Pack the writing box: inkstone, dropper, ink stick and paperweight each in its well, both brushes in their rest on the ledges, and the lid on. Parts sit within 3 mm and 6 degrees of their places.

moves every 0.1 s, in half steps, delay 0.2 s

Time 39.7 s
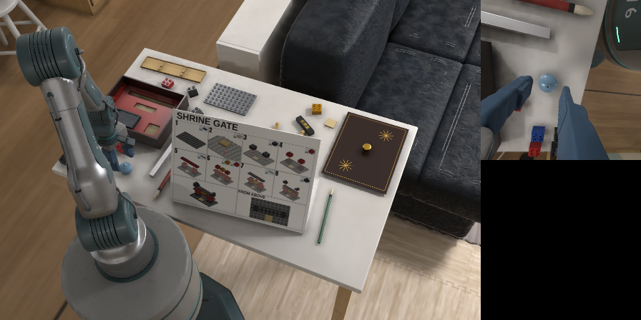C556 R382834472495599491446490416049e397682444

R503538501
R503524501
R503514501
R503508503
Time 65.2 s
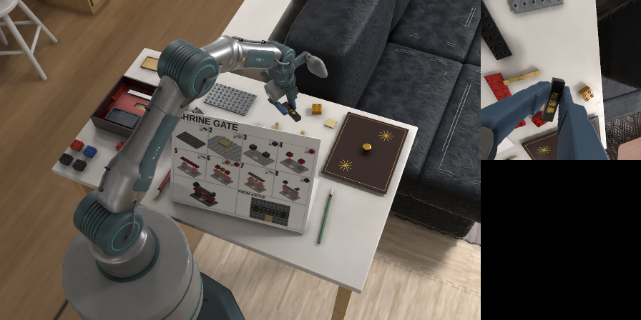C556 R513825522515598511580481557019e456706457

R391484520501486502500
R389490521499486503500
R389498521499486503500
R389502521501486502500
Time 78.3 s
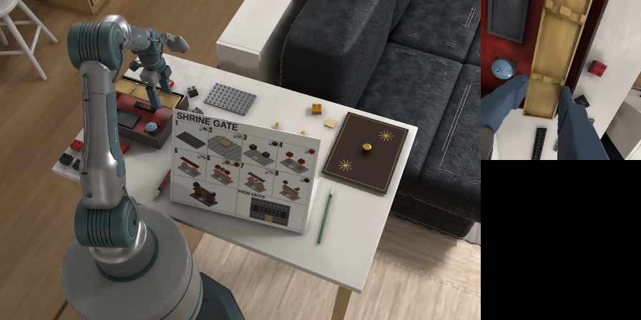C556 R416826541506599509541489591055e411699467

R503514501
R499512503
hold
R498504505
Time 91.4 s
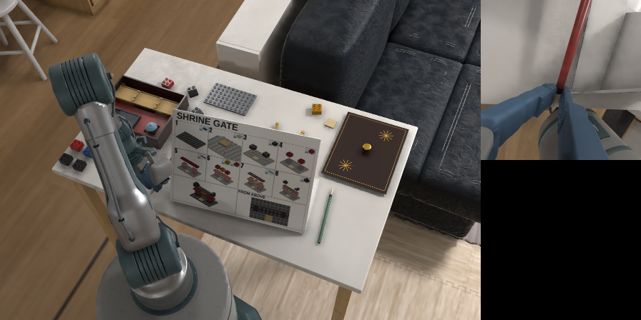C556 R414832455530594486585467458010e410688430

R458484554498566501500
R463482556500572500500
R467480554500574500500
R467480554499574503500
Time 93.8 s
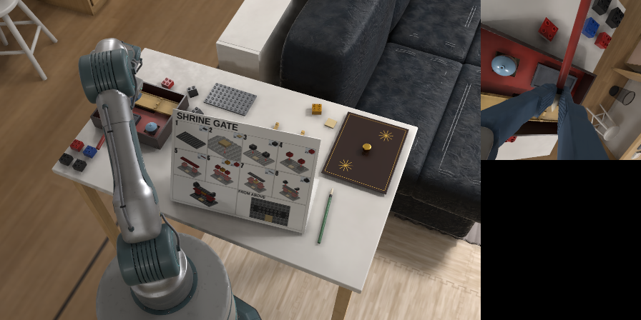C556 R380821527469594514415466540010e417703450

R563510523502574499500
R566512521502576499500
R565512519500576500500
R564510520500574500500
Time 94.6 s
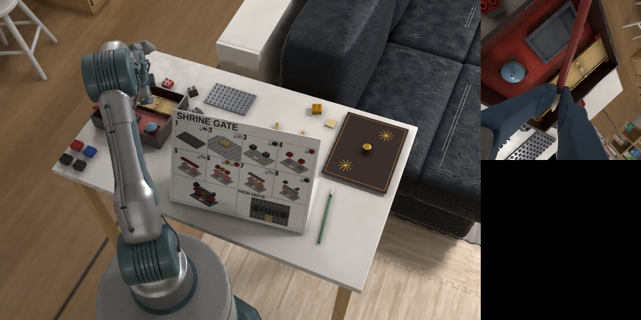C556 R404824536498594534497466594010e419702450

R547508517499552498500
R532506512501534497500
R516504506501516497500
R506504504499506498500
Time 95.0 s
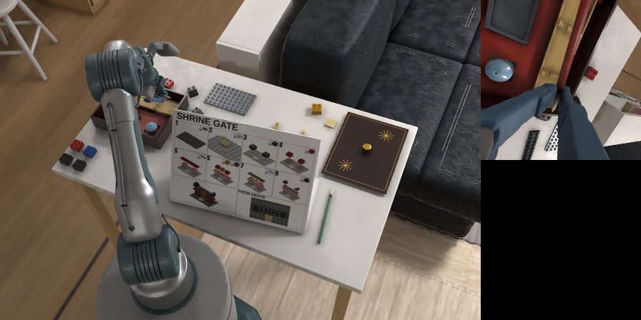C556 R415825539512594531536466587010e420705452

hold
R502502504
R502502504
R502510504
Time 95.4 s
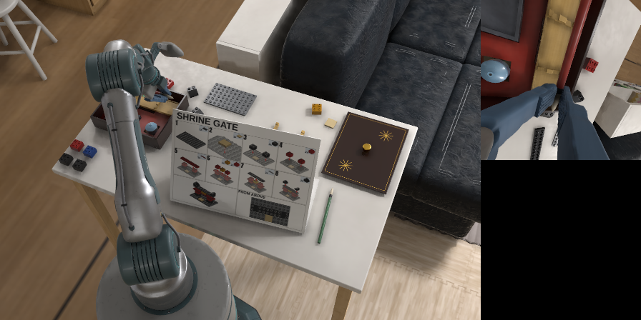C556 R416826539514594531540466585010e419706453

R501520506
R501530506498500501500
R500532504
R502526504
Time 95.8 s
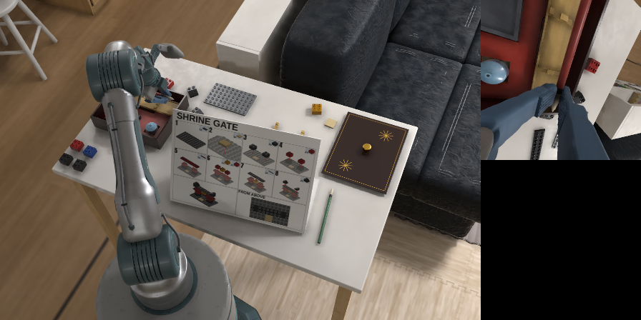C556 R416829539514594531540466585010e419707454

R502514504
R502506504
hold
hold
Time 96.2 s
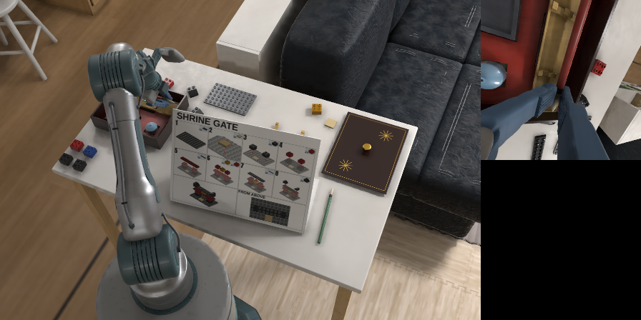C556 R416832539514594530540466585010e419709455

hold
R501504506
R501506506
R500510504
R502512504
R502510504
R502508504
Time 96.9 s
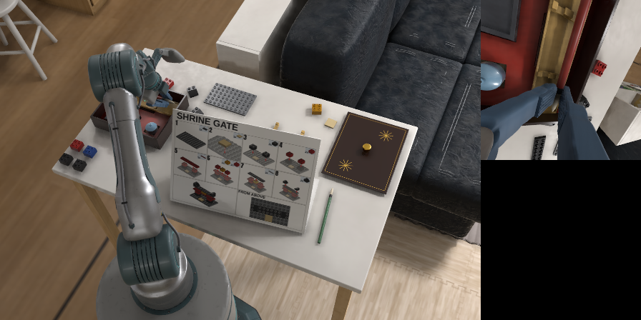C556 R416833539514594530540467585010e419710456

R502508504
R502508504
hold
R502504504
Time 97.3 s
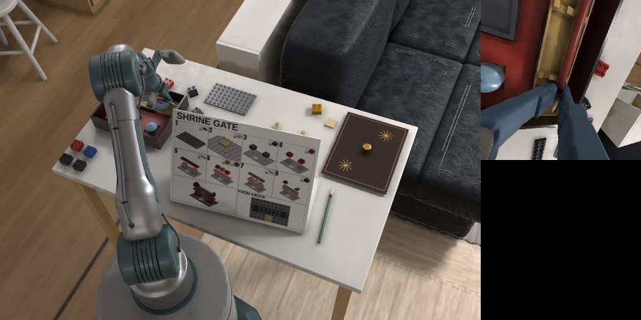C556 R416834539514594530540466585010e419711457

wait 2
R502502505500500500504
hold
R501500506
R501498506
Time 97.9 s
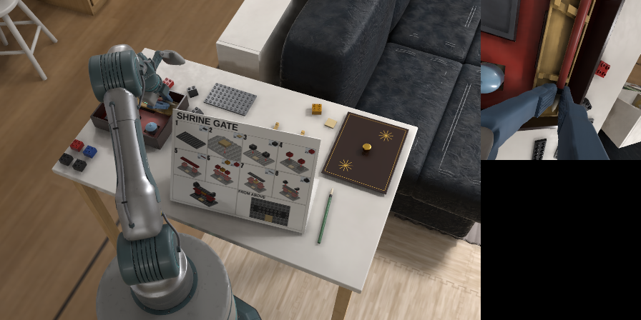C556 R416835539514594531540466585013e419711457

R502492505
R502484504
R502462504
R501438502
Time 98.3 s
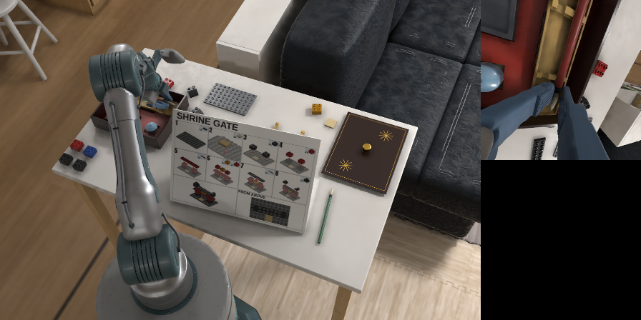C556 R416832540514594531540466585014e419710456

R503412501500498500500
R507400495500496500500
R514398478498492501500
R524404456498486501500
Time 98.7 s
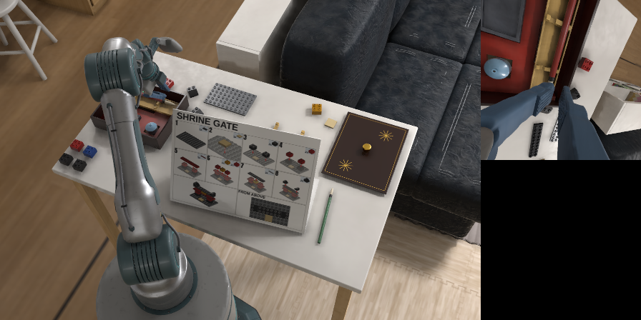C556 R416815539514594531538466586014e420700448

R534410433498478501500
R541412419497472499500
R544414413497470499500
R545418410497472499500
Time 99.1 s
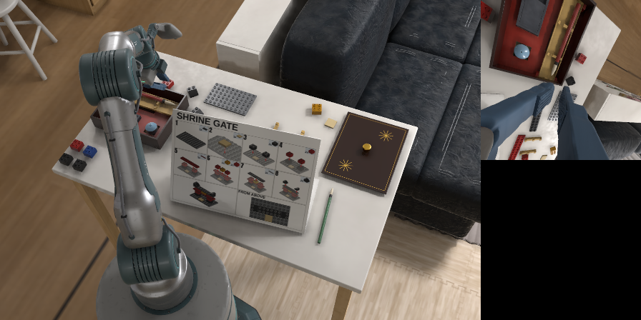C556 R422795526509594533525466591014e426685431

R545422410498472501500
R545424410497470499500
R545430410497470499500
R548438411497470499500
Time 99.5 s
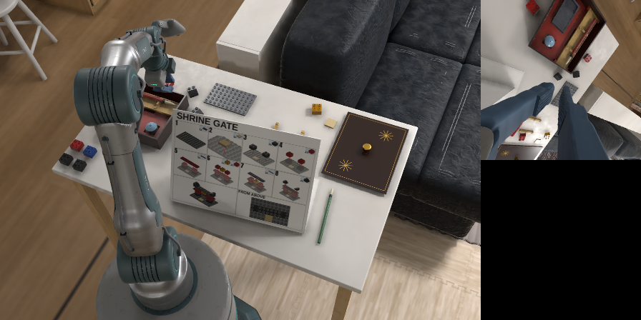C556 R431777506502594534506466594014e432674407

R560454412497470499500
R572472411497470499500
R583490411496470500500
R588500413496470500500
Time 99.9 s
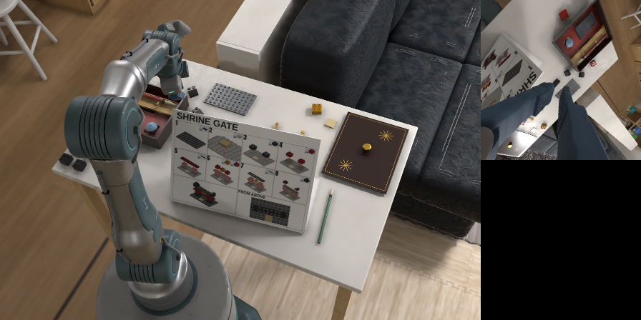C556 R443766487495594533485466593014e434669386

R591504414497470497500
R590506412497472497500
R590504412497472497500
R590504412497470497500
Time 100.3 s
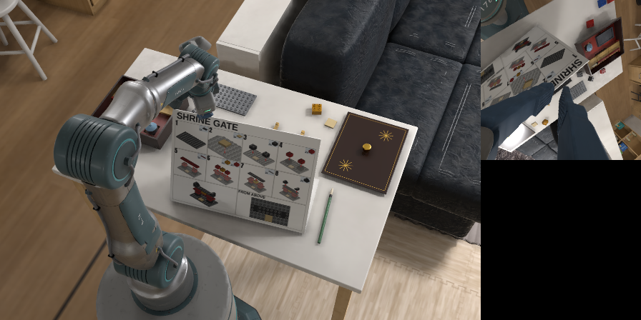C556 R462766468488594531465467588014e432669376

R592504411497470497500
R592508411497470497500
R591516418495470498500
R590530427495470498500
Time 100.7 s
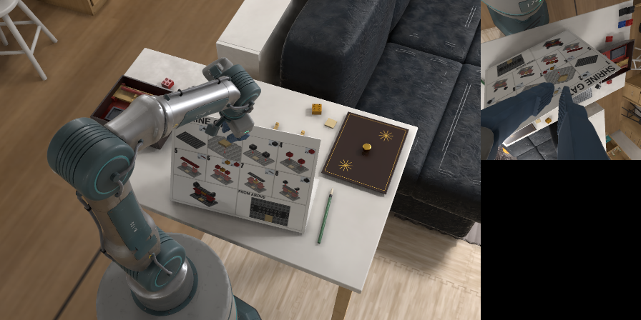C556 R480766449482594528447467578014e432669375

R590554441497470497500
R589576450497470497500
R588590457497472497500
R588594461497472497500
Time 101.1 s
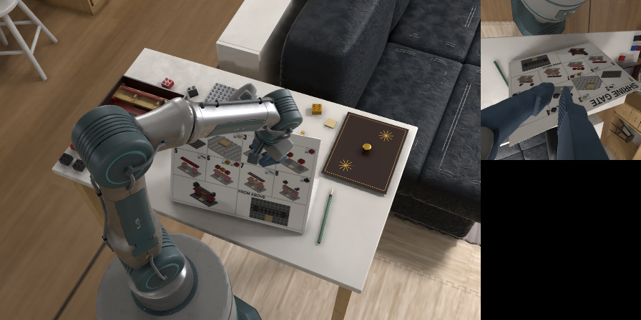C556 R498775435477594523431467565014e444670382

R586596462497470499500
R586598462497470497500
R585598460497470497500
R583596461498470496500
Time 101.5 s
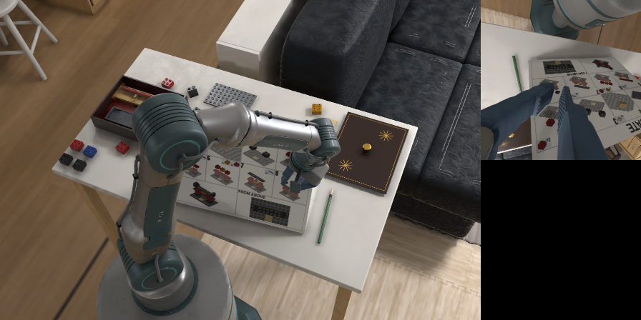C556 R516795426472595517419467549014e466676390

R580598464498472496500
R573600468498476496500
R553602477497482499500
R533600485499488498500
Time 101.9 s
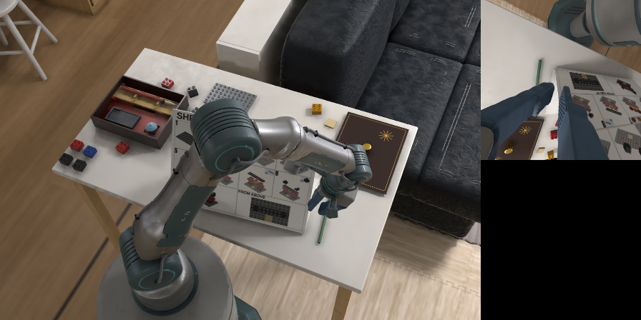C556 R532814419470595511411468532014e488687394

R515582495
R506556499498500496500
R501530502
hold
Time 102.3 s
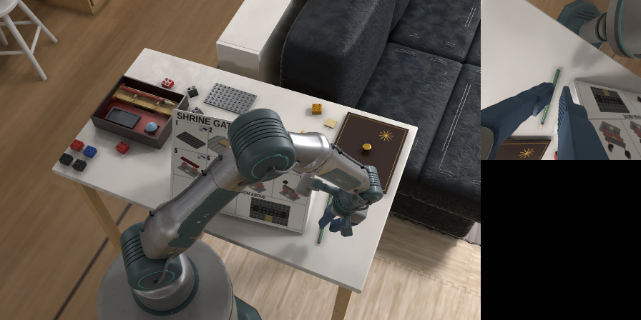C556 R537830416470595509409468527014e499696396

hold
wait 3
R498502501
hold
hold
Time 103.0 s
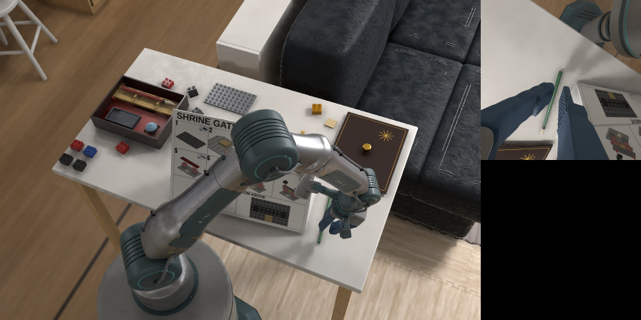C556 R537832416471595509409469527014e499697397

R499502503
hold
R497502503
R492506506
R486512508
R483526510
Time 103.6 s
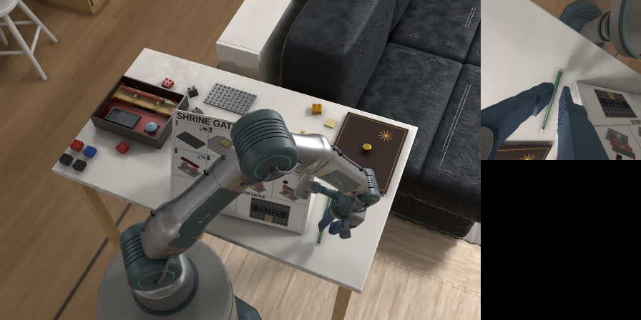C556 R536832417471595509409469527014e499697397

R484540507
R489548505
R496546502
R501532502
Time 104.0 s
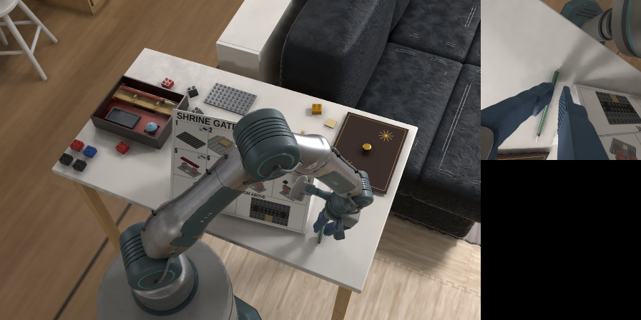C556 R533839418470595509409469527014e502700399

R501518502
R506508499
R514504496
R528500494500502500500
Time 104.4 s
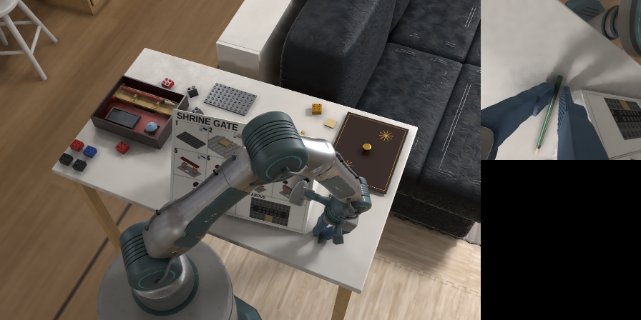C556 R533843418470595509409469527014e504703400

R536500493500504500500
R545502493500508500500
R548504494500512500500
R541502495500522500500
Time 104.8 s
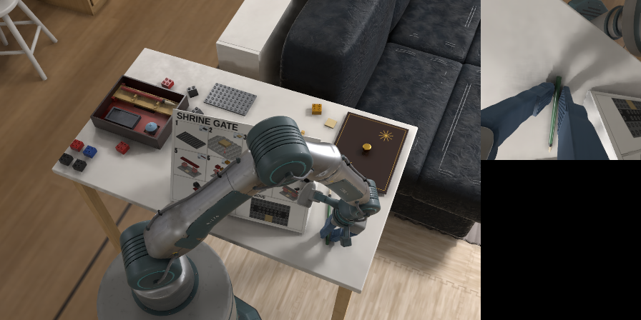C556 R541843416471595510410469530014e507705398

R532502499499530498500
R521502502499536498500
R512502503500538500500
R508502503500540500500
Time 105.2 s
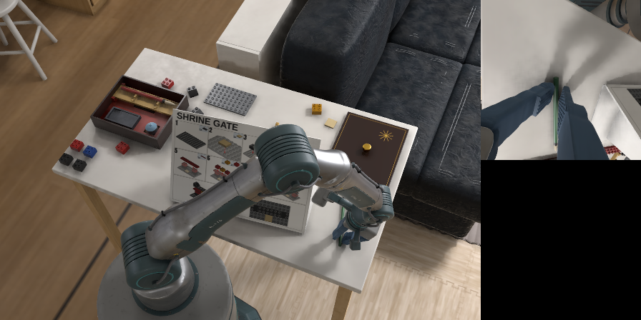C556 R548843415473595515416469544014e509707396

R506502504500540500500
R504502505499540498500
R502504504500540500500
R500504504500540500500
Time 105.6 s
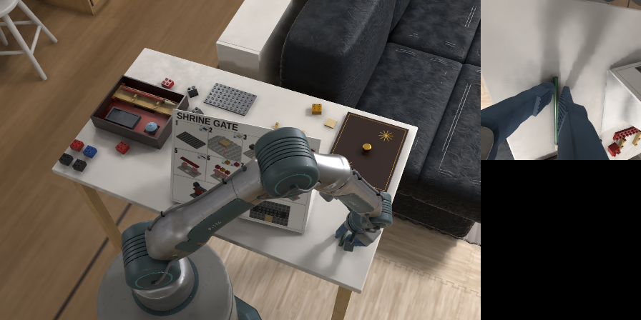C556 R550843415479595522435469569014e509706393

R502504504500540500500
R502504504500540500500
R502506504500540500500
R502506504500540500500
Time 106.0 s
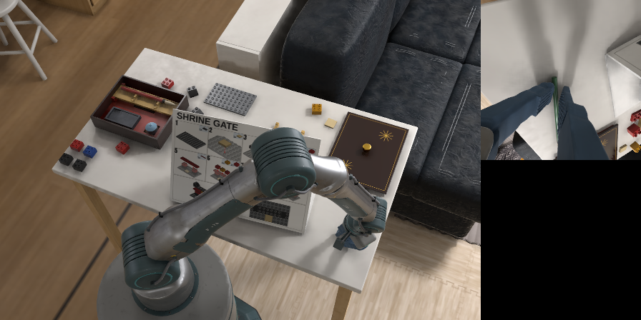C556 R550843416486595528457469585014e507703391

R502506504500540500500
R502506504500540500500
R502506504500540500500
R502506504500540500500
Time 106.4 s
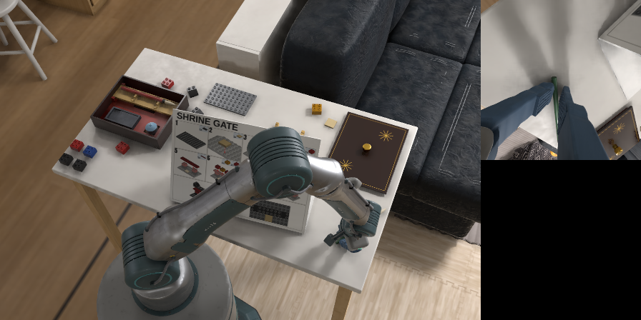C556 R551843416494595530483469594014e506701390

R502506504500540500500
R502506504500542500500
R502506504500542500500
R502506504500540500500
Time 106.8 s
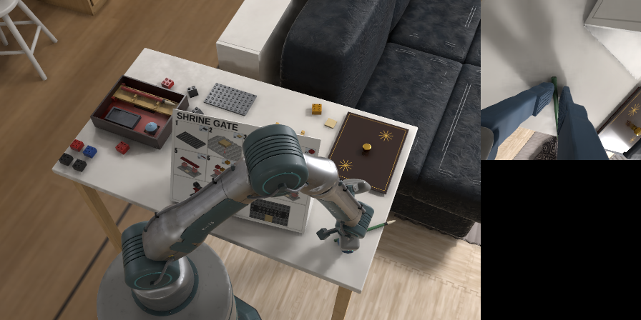C556 R552843416503595531511469595014e504700391

R502506504500540500500
R502506504500540500500
R503506503500540500500
R503504501500536500500
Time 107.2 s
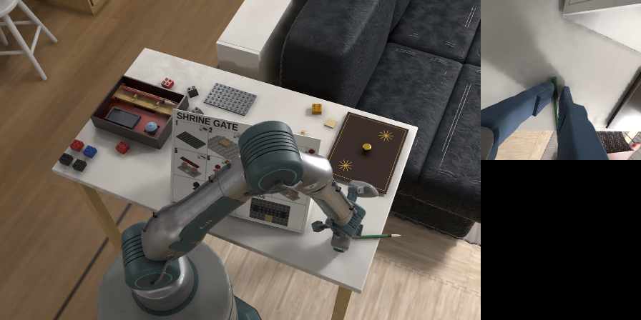C556 R552843416512595528538469587014e502698392

R503504501500532500500
R502504504500524500500
R502504504500514500500
R502504504500506500500
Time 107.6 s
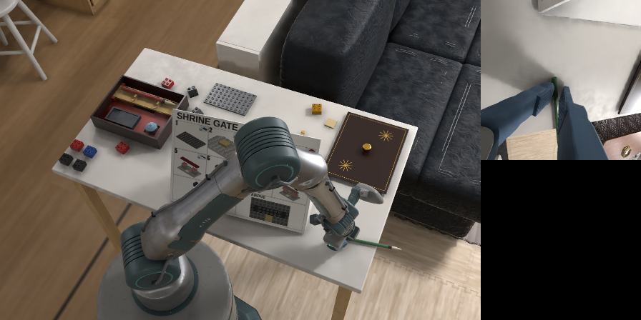C556 R553843415518595525556469576014e501697393

hold
hold
R502498505
R502488505
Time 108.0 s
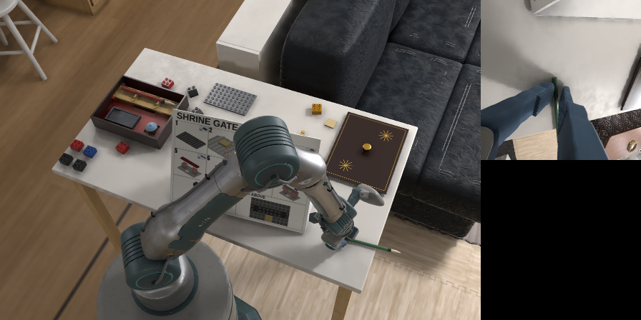C556 R553843415519595525559469575014e500697393

R502468505
R504448500500498500500
R523446492500492500500
R546454480502486499500
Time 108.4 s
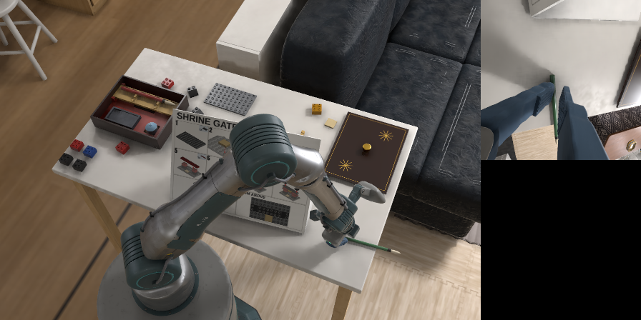C556 R553837415519595525558469575014e496693392

R571476468502478499500
R590492460503472497500
R597504457504470498500
R592504457504472498500
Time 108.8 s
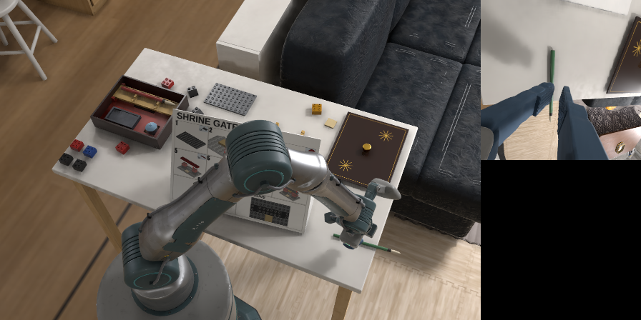C556 R567831409516594529546467582014e500695386

R571504467503478497500
R546504480501486497500
R521502493
R506502499500498500500
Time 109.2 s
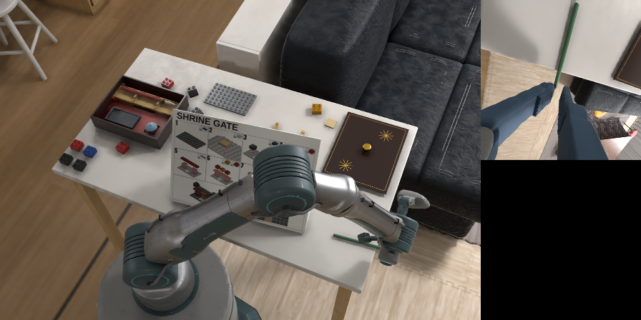C556 R582832401512593534532464588014e508703380

hold
hold
R500504511
R503508516
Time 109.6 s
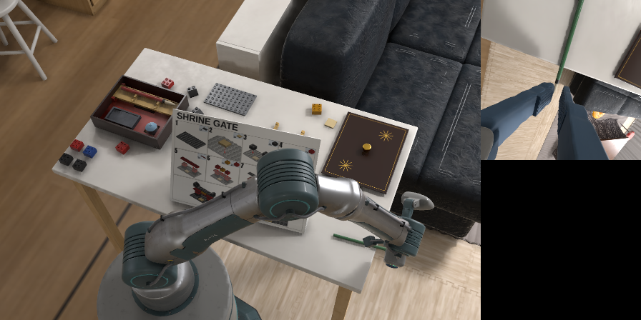C556 R583832401511593534531464588014e509704380

R505518522
R504526520499500498500
R502536514
R501542506
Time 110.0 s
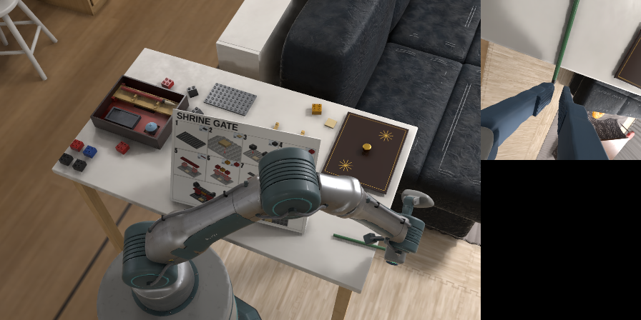C556 R584835404512593534530464588014e511706382

R499544503
R498538501
R499526503
R499516503500500500486
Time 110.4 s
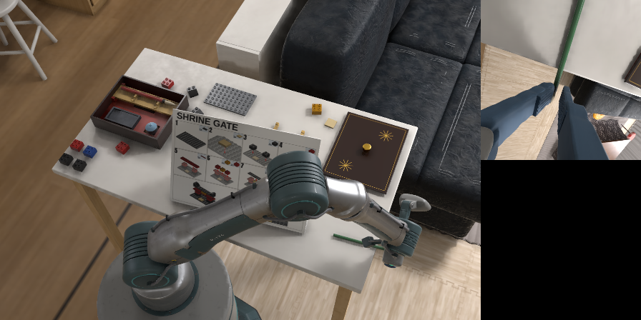C556 R584843405512593534530464588014e514711382

R498508501
hold
hold
hold
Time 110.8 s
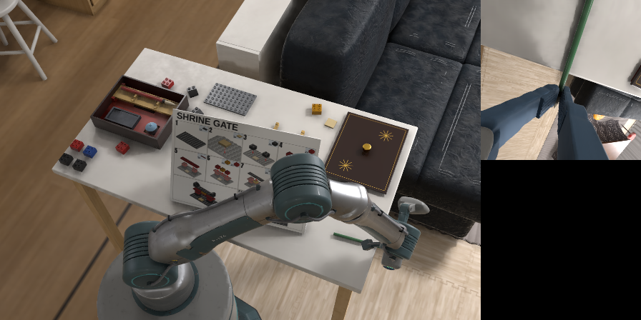C556 R584845405512593534530464588006e515712382

hold
hold
R500496500
R501486502
R500466504
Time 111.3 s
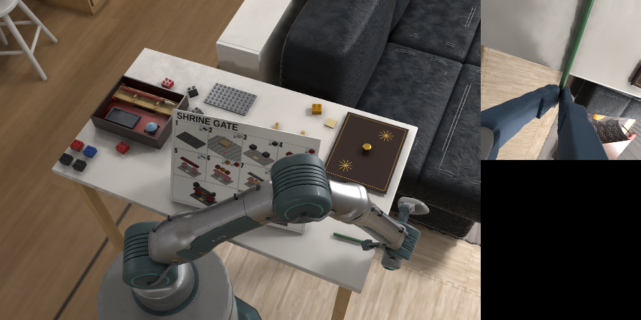C556 R584845405512593534530464588005e515712382

R500448509
R503430516
R506422528
R507426556
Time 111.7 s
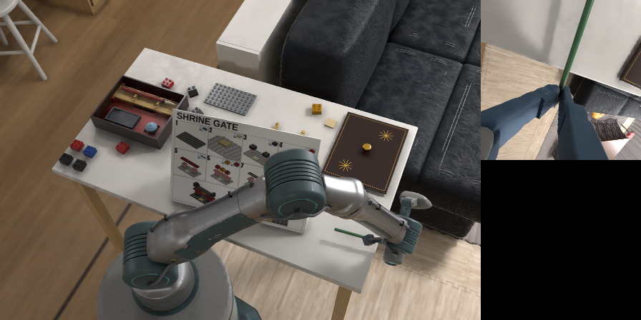C556 R584834406512593534530464588005e511706382

R510438583
R513448608498500501500
R515452618
R511452624500502500500
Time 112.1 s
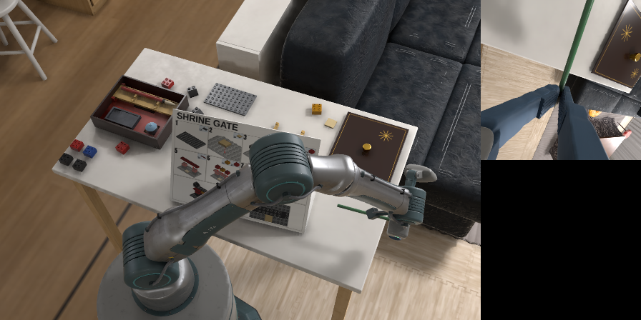C556 R587820421512594533531465588005e506702390

R507456624
R491462622499502498500
R472470620
R452476620
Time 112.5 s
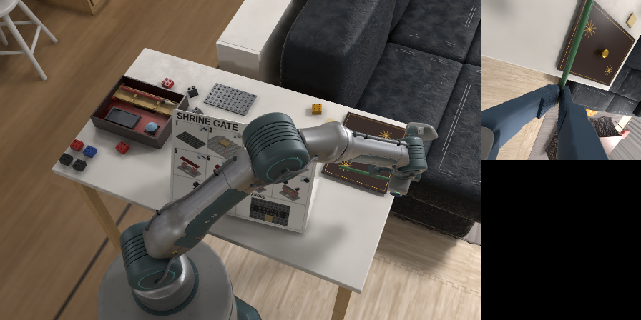C556 R588811447512594532532466588000e503703402

R440484616
R512506473500500500500
hold
R531508442
